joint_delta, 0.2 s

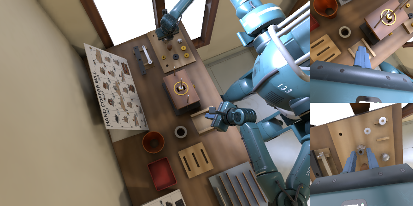R joints 83 89 -102 112 -111 79 -63, 343 -497 57, 0 -26 -97, -100 0 0, 28. L joints 105 34 -103 137 -114 60 -116, 350 9 186, 36 -41 -84, -74 -67 1, 0. Torso joints 381. Base. Camera 576 215 1241, -3 -31 -95, -93 37 -9

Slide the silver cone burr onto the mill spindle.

R494497497497496492503500 L500500500500500500500501 B500500500
